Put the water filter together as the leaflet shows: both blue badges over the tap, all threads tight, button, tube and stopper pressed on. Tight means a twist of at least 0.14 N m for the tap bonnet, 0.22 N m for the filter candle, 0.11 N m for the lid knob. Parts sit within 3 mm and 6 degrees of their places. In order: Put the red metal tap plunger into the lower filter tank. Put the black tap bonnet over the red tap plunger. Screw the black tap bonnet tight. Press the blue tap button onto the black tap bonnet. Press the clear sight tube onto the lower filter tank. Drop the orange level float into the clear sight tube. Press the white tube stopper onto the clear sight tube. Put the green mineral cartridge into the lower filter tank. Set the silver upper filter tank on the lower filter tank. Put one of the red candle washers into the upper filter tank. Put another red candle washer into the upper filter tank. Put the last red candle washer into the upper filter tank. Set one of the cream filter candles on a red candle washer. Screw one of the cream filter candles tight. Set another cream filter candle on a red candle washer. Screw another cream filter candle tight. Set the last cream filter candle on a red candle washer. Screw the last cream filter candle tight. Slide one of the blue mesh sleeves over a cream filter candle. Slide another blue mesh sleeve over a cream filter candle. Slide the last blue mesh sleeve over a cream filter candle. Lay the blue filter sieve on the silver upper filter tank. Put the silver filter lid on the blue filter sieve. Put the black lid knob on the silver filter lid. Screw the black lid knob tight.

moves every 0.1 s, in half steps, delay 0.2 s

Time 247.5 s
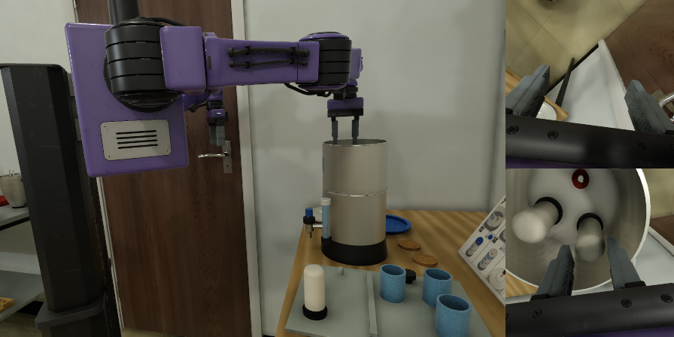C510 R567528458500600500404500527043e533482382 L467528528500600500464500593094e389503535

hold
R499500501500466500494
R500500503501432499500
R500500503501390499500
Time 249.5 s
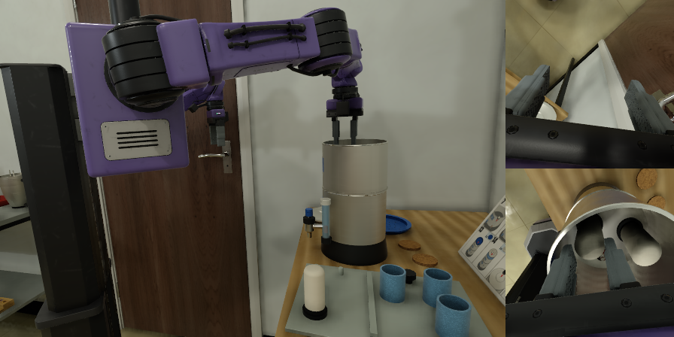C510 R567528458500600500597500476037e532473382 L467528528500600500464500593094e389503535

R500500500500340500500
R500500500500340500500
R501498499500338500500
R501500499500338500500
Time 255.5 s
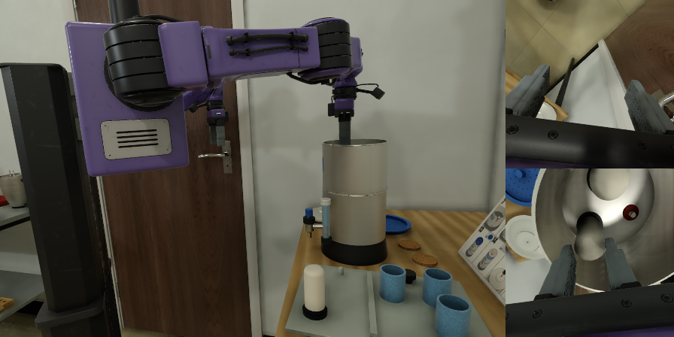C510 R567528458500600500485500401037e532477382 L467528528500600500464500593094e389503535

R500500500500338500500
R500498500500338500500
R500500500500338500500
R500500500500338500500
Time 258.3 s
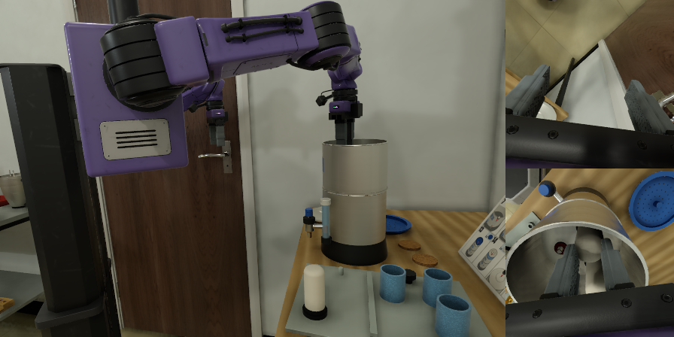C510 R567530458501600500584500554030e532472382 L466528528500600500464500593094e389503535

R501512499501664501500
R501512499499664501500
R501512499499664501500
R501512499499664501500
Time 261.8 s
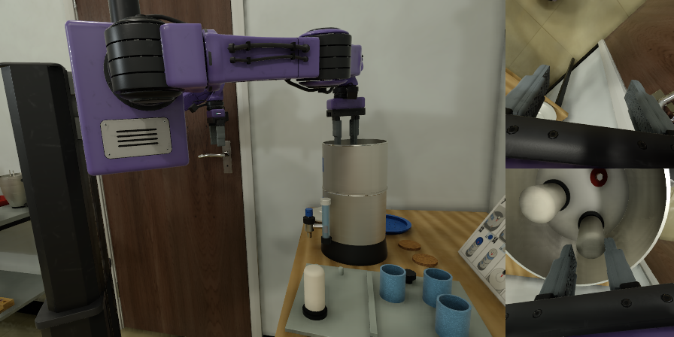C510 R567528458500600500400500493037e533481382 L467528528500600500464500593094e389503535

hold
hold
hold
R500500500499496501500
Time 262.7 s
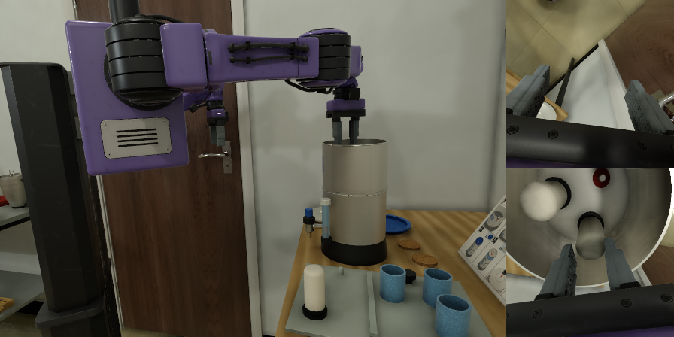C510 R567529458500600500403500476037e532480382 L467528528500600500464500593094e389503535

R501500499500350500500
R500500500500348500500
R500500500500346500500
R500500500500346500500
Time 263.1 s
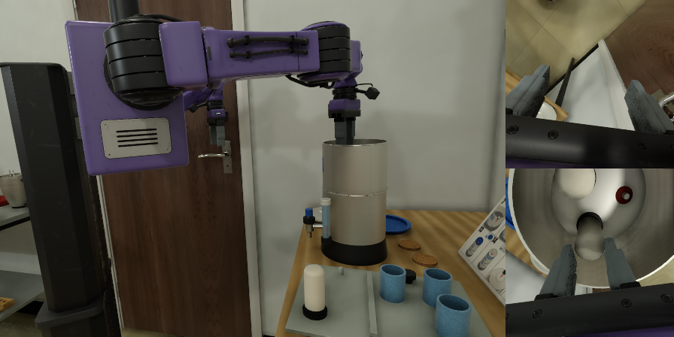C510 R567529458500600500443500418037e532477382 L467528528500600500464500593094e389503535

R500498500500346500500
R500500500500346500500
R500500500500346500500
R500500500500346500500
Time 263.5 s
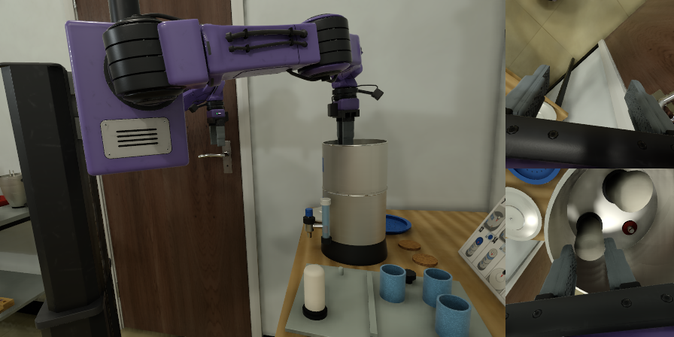C510 R567529458500600500520500402037e532475382 L467528528500600500464500593094e389503535

R500500500500346500500
R500500500500346500500
R500498500500348500500
R500498500500348500500
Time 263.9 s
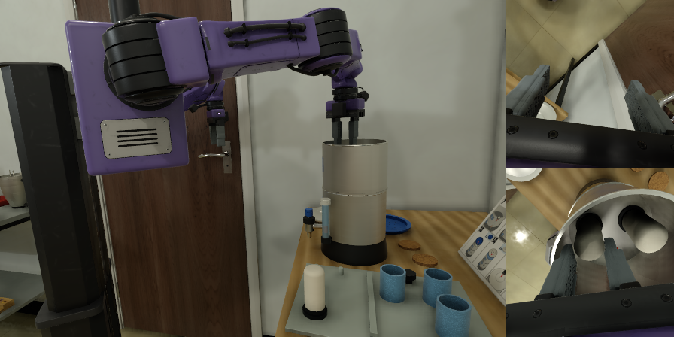C510 R567529458500600500584500446037e532473382 L467528528500600500464500593094e389503535

R500500500500350500492
R500500500500360500500
R499500499500378500500
R501506499500414500500
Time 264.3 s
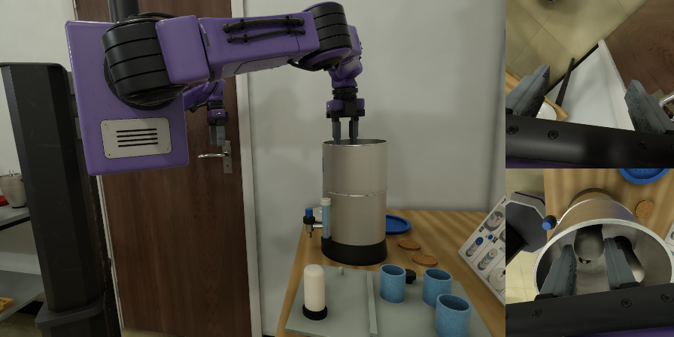C510 R567529458500600500597500522029e532471382 L467528528500600500464500593094e389503535

R500514497
R501518499
R500516500500500500500
R500512500500532500500e503514500
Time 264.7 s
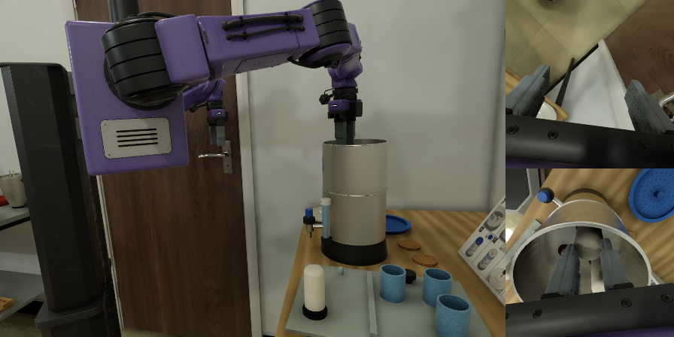C510 R567530458500600500578499563029e532471382 L467528528500600500464500593094e389503535

R500514500499568501500e503518500
R500514500499606501500
R500514500499636501500
R500514500500652500500
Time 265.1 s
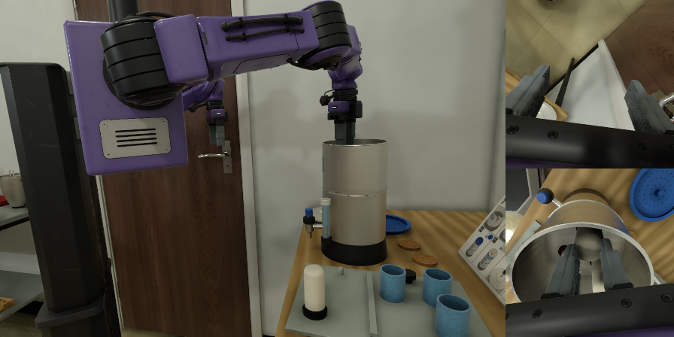C510 R567530458500600500587500549028e532472382 L466528528500600500464500593094e389503535

R500514500500660500500
R501514501500664500500
R501514501500664500500
R503514500500664500500
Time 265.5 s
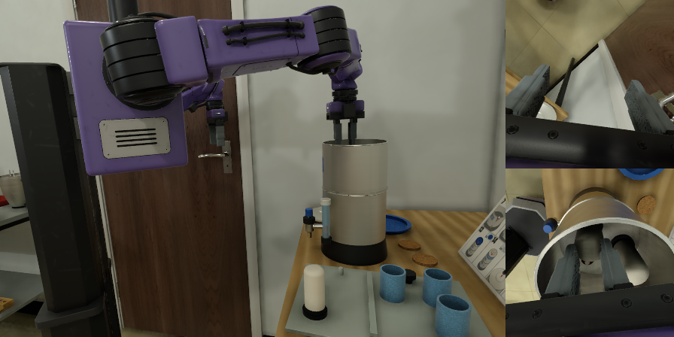C510 R567530458501600500597500476028e532474382 L466528528500600500464500593094e389503535

R503514500500664500500
R503514500500664503500
R503514500500664503500
R503514500499664501500e503528500
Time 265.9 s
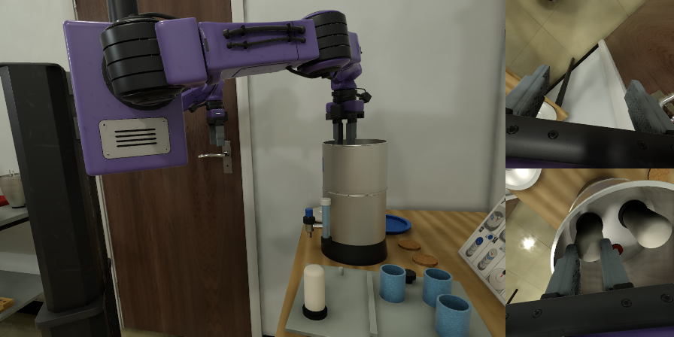C510 R567530458501600500546500411028e532476382 L466528528500600500464500593094e389503535

R503514500500662500500
R504512499500652500500
R503512497500632500500
R503512497499592501500
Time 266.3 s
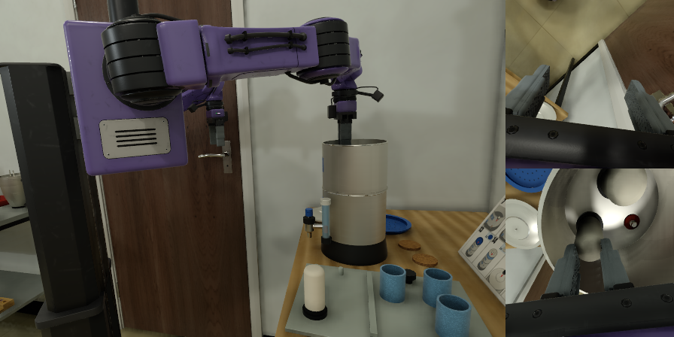C510 R567530458500600500465500406028e533479382 L466528528500600500464500593094e389503535

R503510497499554501514
R503502497
R503488500
R500480500
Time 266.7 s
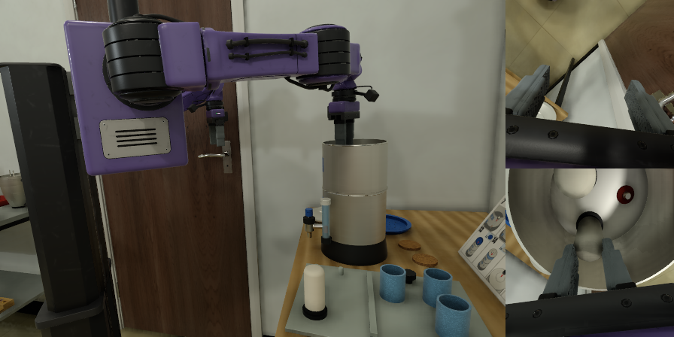C510 R567531458500600500426500433043e533480382 L466528528500600500464500593094e389503535

hold
hold
hold
hold
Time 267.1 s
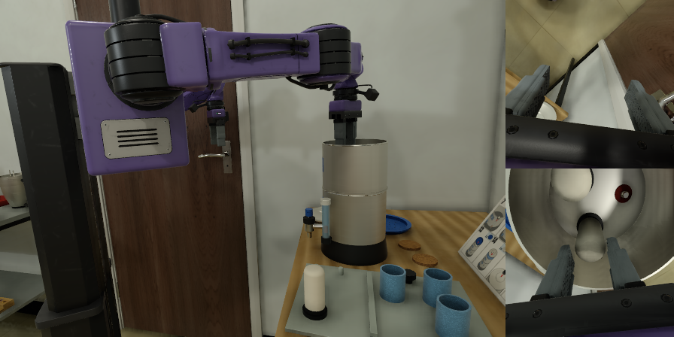C510 R567529458500600500424500435043e532479382 L467528528500600500464500593094e389503535

R500500500500500500505
R500502500
R499510501
R500520500
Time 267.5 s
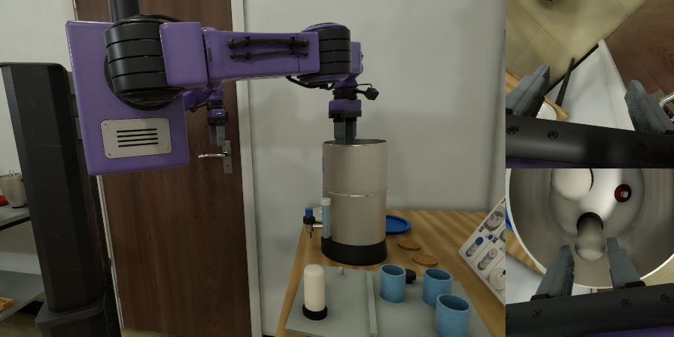C510 R567529458500600499424499435048e532479382 L467528528500600500464500593094e389503535

R500526500
R501528499
hold
R500512500501500499486
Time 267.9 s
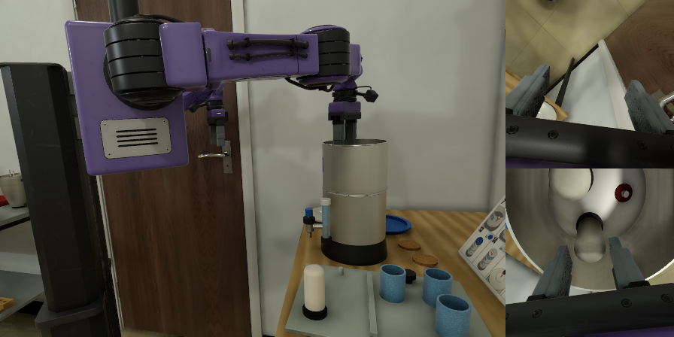C510 R567531458500600499424500435048e533481382 L467528528500600500464500593094e389503535

hold
hold
hold
R500502500500500500493
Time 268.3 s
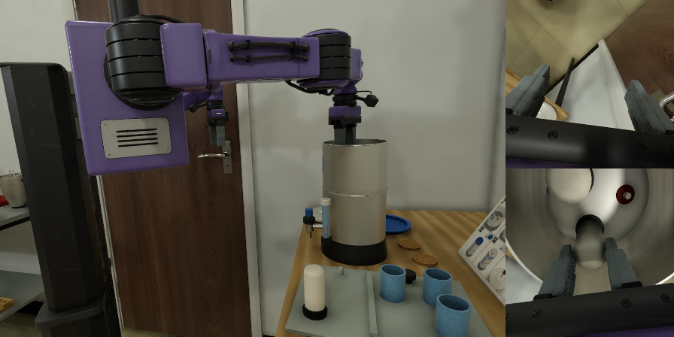C510 R567533458500600500424500435038e533481382 L467528528500600500464500593094e389503535

R499506499500500500504
R499510499500504500500
R497514500500520500500
R497518500500540500500
R497520500500556500500
R497524500501564501500
R497526500501568501500
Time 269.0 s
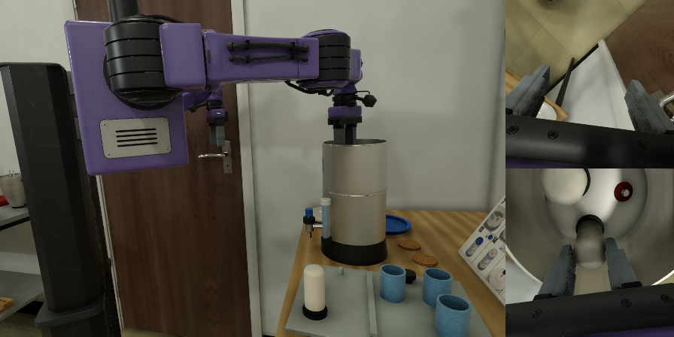C510 R567533458501600500416501446039e533482382 L466528528500600500464500593094e389503535

R499530499500568503500
R499530499500570503500
R499532499500570503500
R499532499500572503500
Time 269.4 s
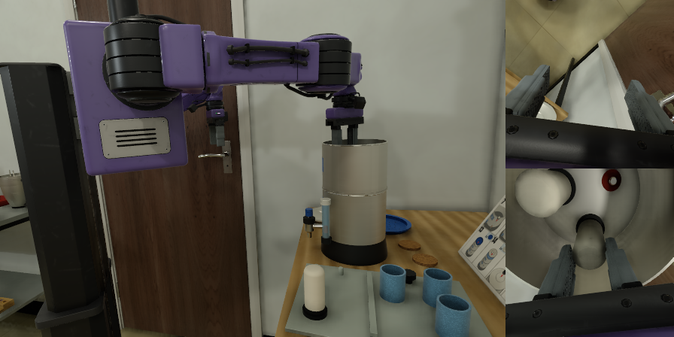C510 R567534458501600501403501477039e533484382 L466528528500600500464500593094e389503535

R500532497499568501500
R500530497499552501500
hold
hold
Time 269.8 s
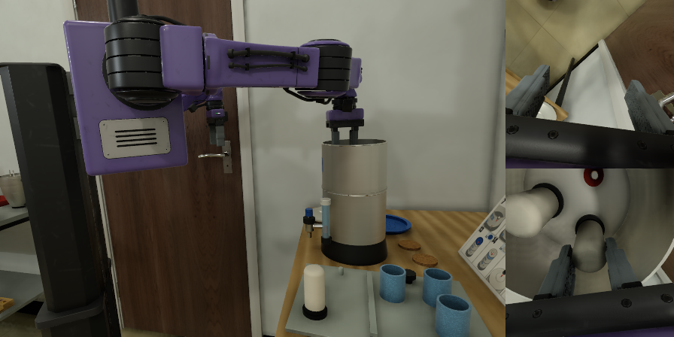C510 R567536458501600500401501510039e533486382 L466528528500600500464500593094e389503535

hold
hold
hold
R501512499499504501514
R501502499499504501507
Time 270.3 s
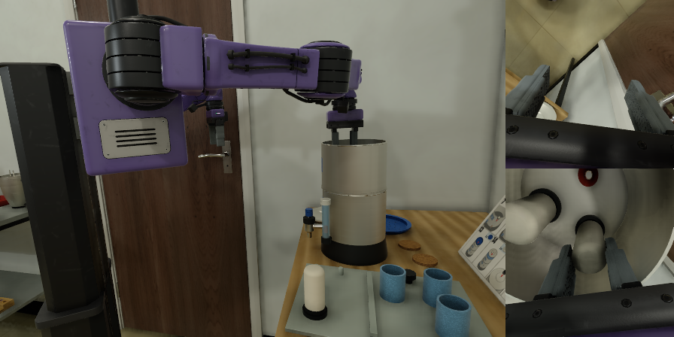C510 R567536458501600501401501515038e533486382 L466528528500600500464500593094e389503535

R504492501
hold
hold
hold
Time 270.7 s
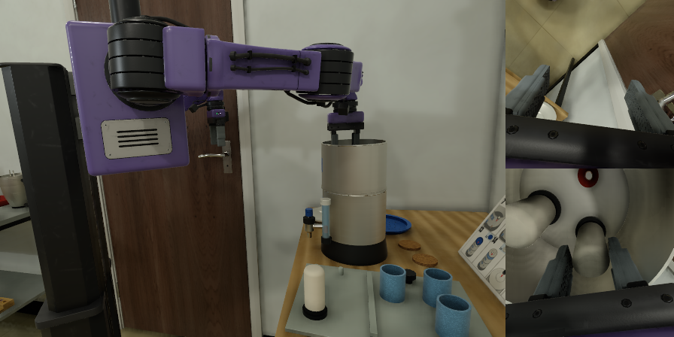C510 R567537458500600500401500517045e533486382 L467528528500600500464500593094e389503535

hold
hold
hold
hold
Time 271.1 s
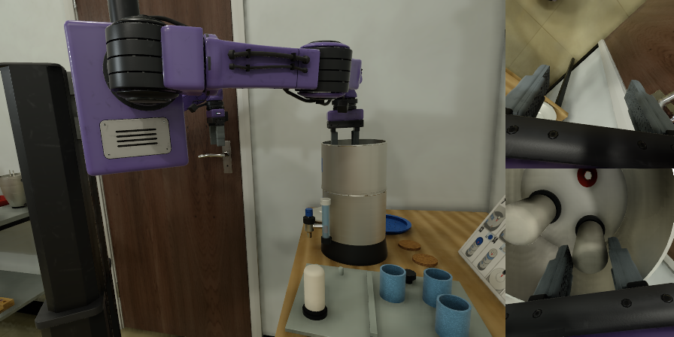C510 R567536458500600500401500517045e533486382 L467528528500600500464500593094e389503535

hold
R499500499
R497500500500500500491
hold
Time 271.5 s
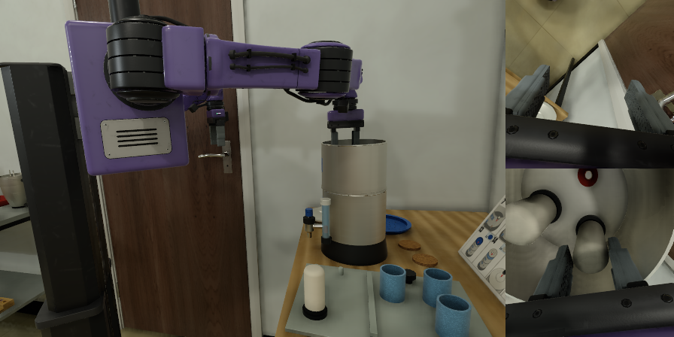C510 R567536458500600500401500517045e533486382 L467528528500600500464500593094e389503535

R499500499
R497500497500496500500
R496500499500490500497
R496500499500486500500
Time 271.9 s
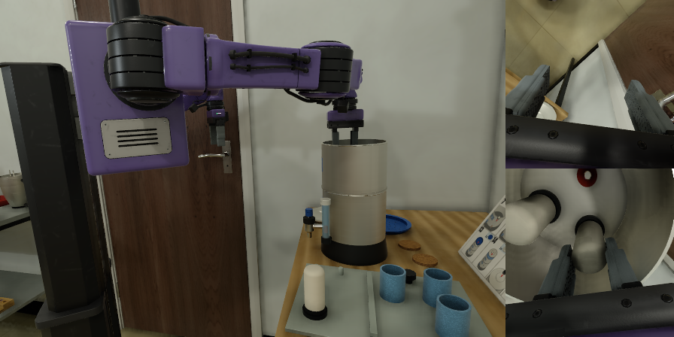C510 R567536458500600500401500517039e533486382 L467528528500600500464500593094e389503535

R496500499500486500500
R497500497500488500500
R499500499500492500514
R499500499500496500506
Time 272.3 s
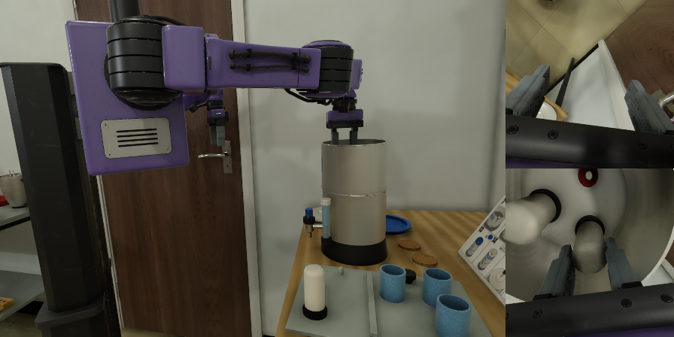C510 R566536458500600500401500511039e533486381 L467528528500600500464500593094e389503535

hold
hold
hold
hold
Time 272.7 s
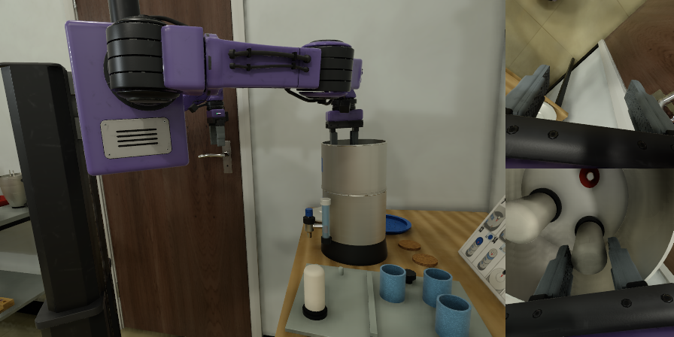C510 R566536458500600500400500509045e533486381 L467528528500600500464500593094e389503535

hold
R501500501500500500492
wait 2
R500500500500500500497
hold
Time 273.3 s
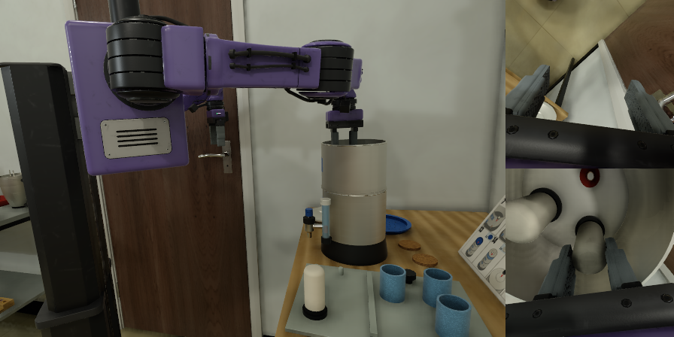C510 R566536458500600500400500509039e533485381 L467528528500600500464500593094e389503535

R500500500500494500500
R500500500500490500500
R500500500500488500500
R501500499500492500515
R501500499500496500506
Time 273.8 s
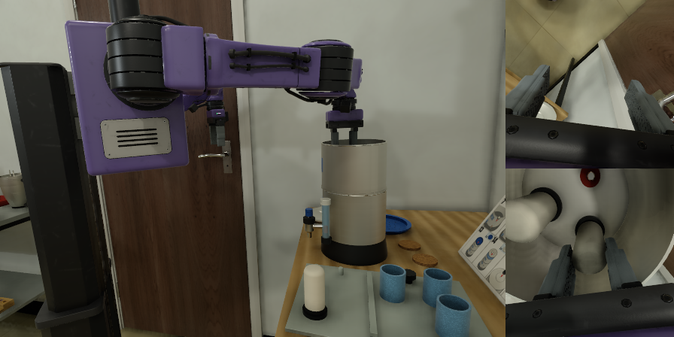C510 R566536458500600500400500506039e533485381 L467528528500600500464500593094e389503535

hold
hold
R500500500
hold
hold
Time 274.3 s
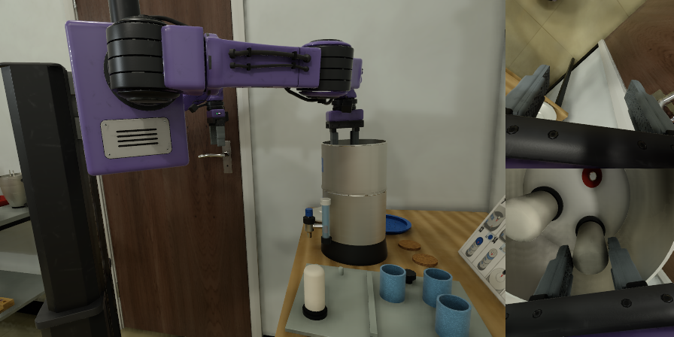C510 R566536458500600500400500504045e533485381 L467528528500600500464500593094e389503535

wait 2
R500472500
R499442499500498500500
R494410489500496500500
R485400473500490500500
R467410435500476500500
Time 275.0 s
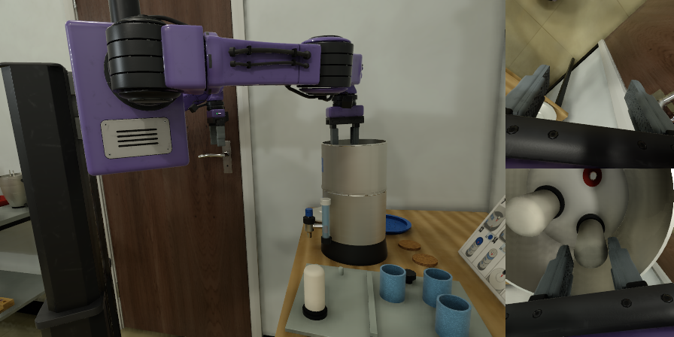C510 R566530458500600500400500503045e533482381 L467528528500600500464500593094e389503535

R447432398500462500500
R432464362499448501500
R422490344499442501509
R417516335499440501500
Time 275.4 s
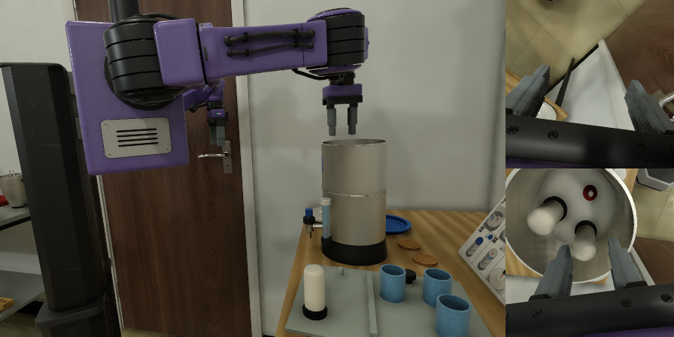C510 R560518446501600501401501488045e536476366 L467528528500600500464500593094e389503535

R414534335499438501500
R415552339497440503500e466532331
R417564344497440503500
R418578348497442503500
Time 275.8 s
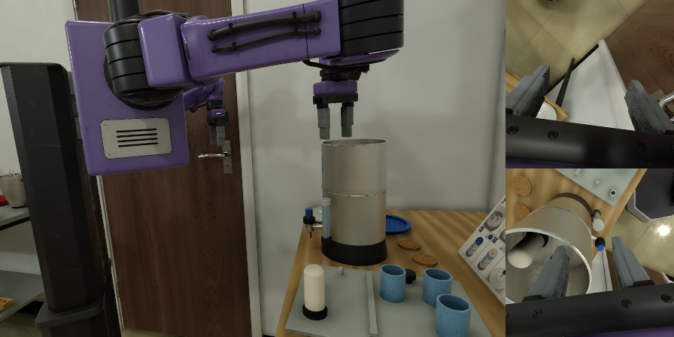C510 R548521422501600501410502457054e535478339 L467528528500600500464500593094e389503535

R422588352497444503500
R425604361497448503500
R430616369497450503500
R437634385499456501500
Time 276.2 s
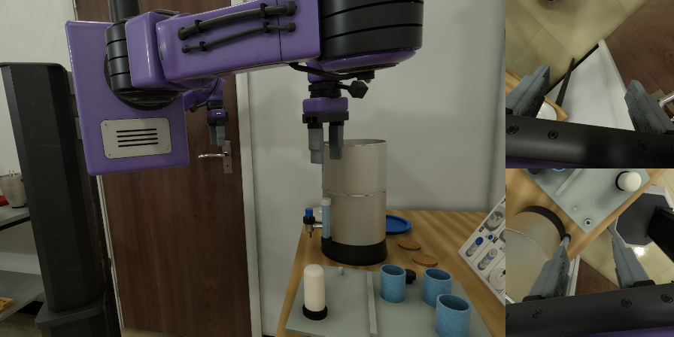C510 R537533400501600501426501433054e524483316 L467528528500600500464500593094e389503535

R446644402499462501500
R458650426500472500500
R469648449499480501500
R482626470500488500500
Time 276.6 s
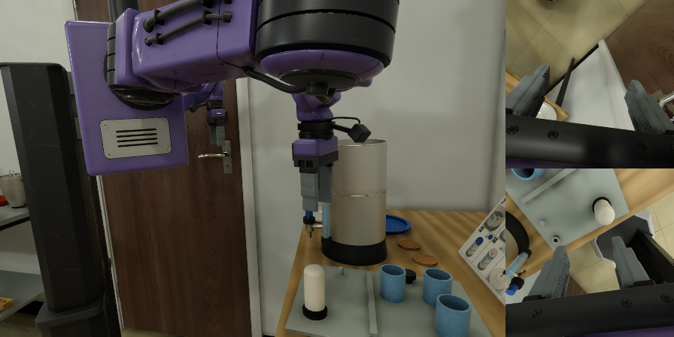C510 R529554383500600500442500419054e511488302 L467528528500600500464500593094e389503535

R490598484
R496560493
hold
hold
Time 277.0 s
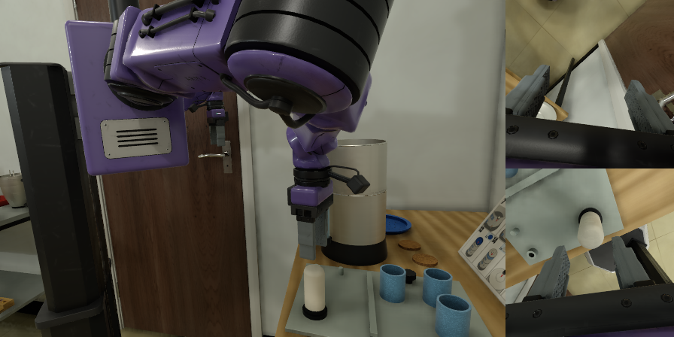C510 R526571380500600500446500416054e510491301 L467528528500600500464500593094e389503535

hold
hold
R500520500
R500540500
R500552500
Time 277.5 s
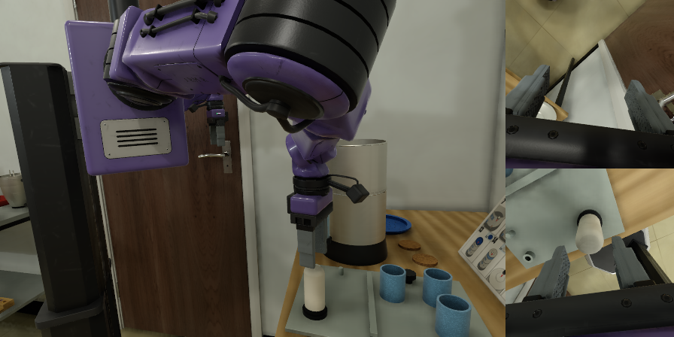C510 R526573379500600500446500416054e510491301 L467528528500600500464500593094e389503535

R500550500e508520511
Re503518509
R500518500
hold
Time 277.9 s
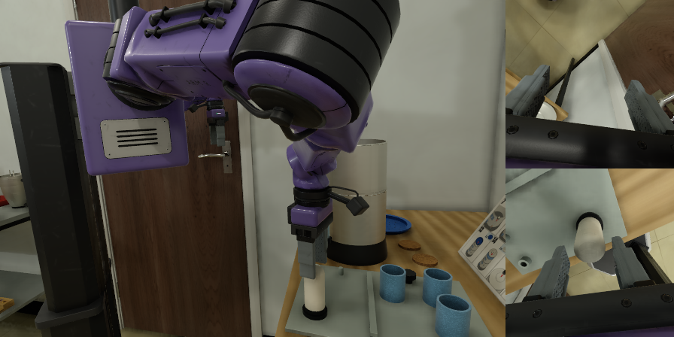C510 R526580379500600500446500416054e511494303 L467528528500600500464500593094e389503535

hold
hold
R500500500500500500482
hold
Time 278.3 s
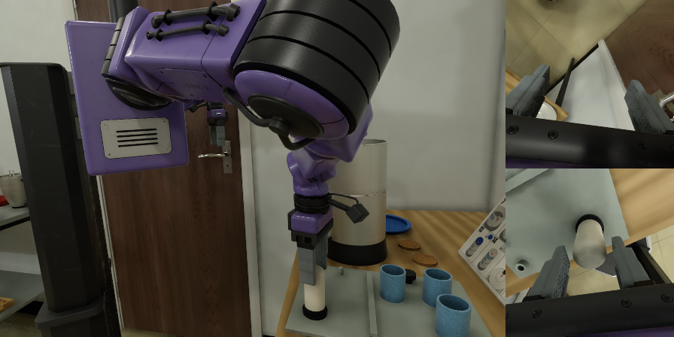C510 R526581380500600500446500416054e511495303 L467528528500600500464500593094e389503535

hold
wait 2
R500500500500500500496
hold
hold
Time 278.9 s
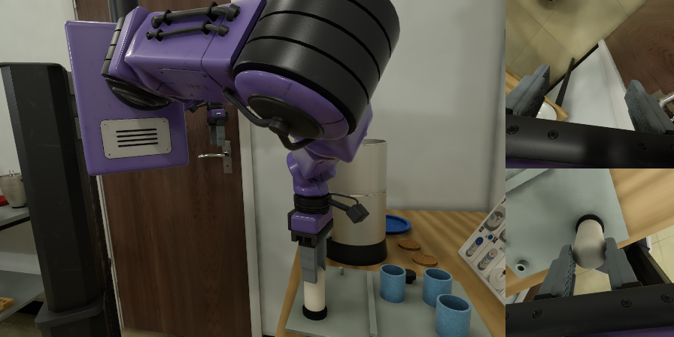C510 R526581380500600500446500416039e511495303 L467528528500600500464500593094e389503535

R501470501
R501438504500498500500
R508392514500490500500
R514360526500478500500
R524340544500464500500
R532332558499450501500
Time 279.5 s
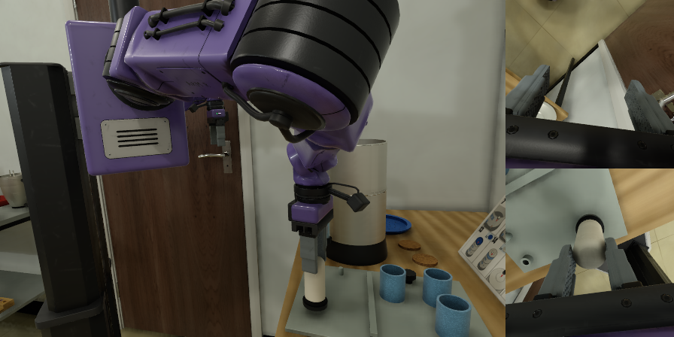C510 R527572380500600500448500415039e511491302 L467528528500600500464500593094e389503535

R540332572499440501500
R546334581499432501500e569454570
R552338590500424500500e571450584
R554342595500418500500
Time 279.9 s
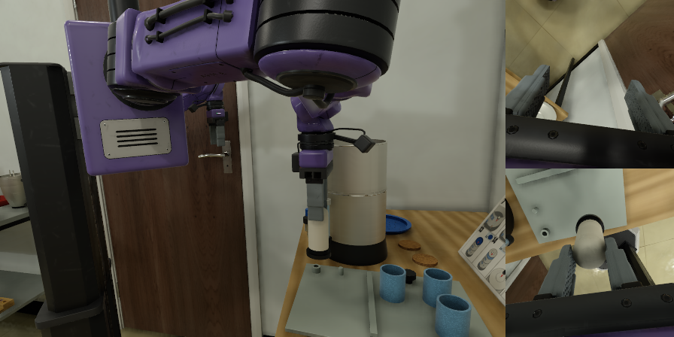C510 R532547389500600500470500405039e518485308 L467528528500600500464500593094e389503535

R557348601500414500500
R558352605500412500500
R561358611501406499500
R564364617501402499500
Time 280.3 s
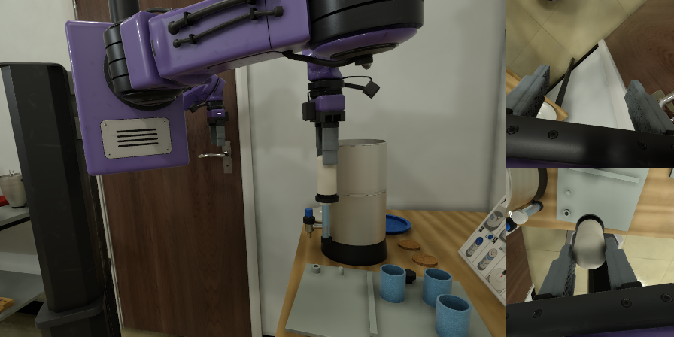C510 R540524403500600499512499401039e528475323 L467528528500600500464500593094e389503535

R568374621501396499500
R571386627501392499500
R570418622501394499500
R565458612501404499500
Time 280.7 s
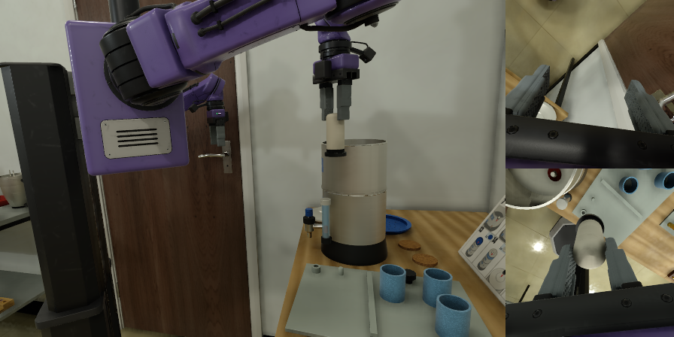C510 R550503420499600499559500420039e532461343 L467528528500600500464500593094e389503535

R550520585501426499500
R535576555501450499500
R520622528
R510642510e524580499
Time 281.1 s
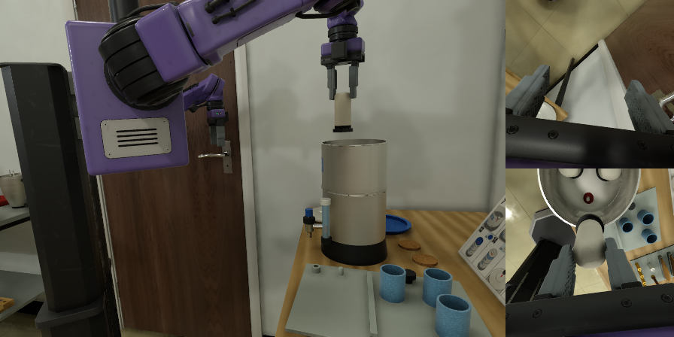C510 R559497437500600499590500456039e532457360 L467528528500600500464500593094e389503535

R504630501
R501602499
R500562500
hold
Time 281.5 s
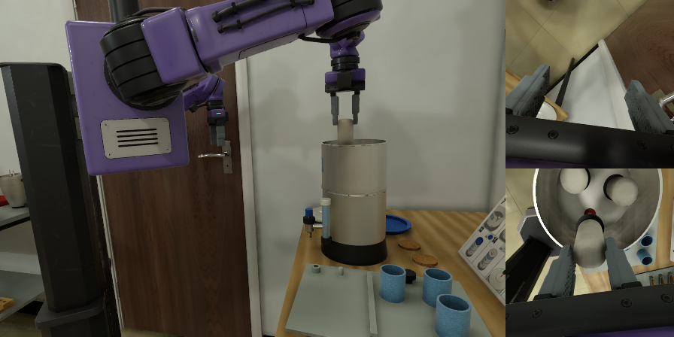C510 R561517440500600500593500464039e535468360 L467528528500600500464500593094e389503535

R497512500
hold
hold
hold
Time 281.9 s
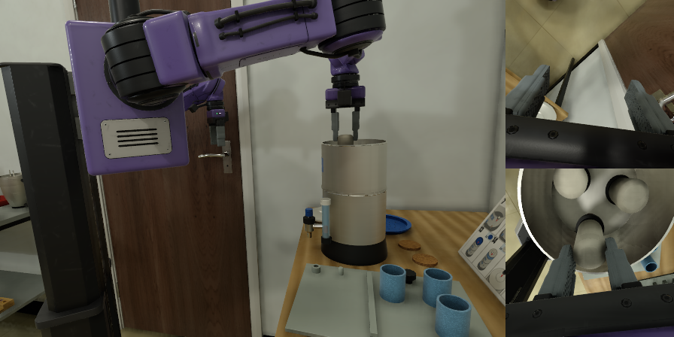C510 R561522440500600500593500464039e536470360 L467528528500600500464500593094e389503535

hold
R500504500
R500508500
R501512499
R501512499
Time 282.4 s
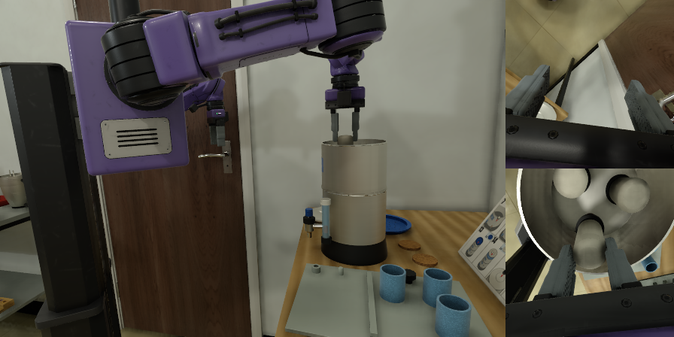C510 R561523440500600500593500464039e536470360 L467528528500600500464500593094e389503535

R500512497
R499512499
R499514499
R500514500
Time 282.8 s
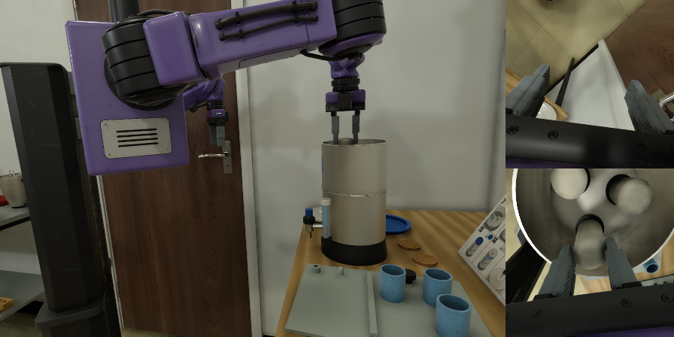C510 R561525439500600500593500464039e536472359 L467528528500600500464500593094e389503535

R500514500
R500514500
R500514500
R499514499
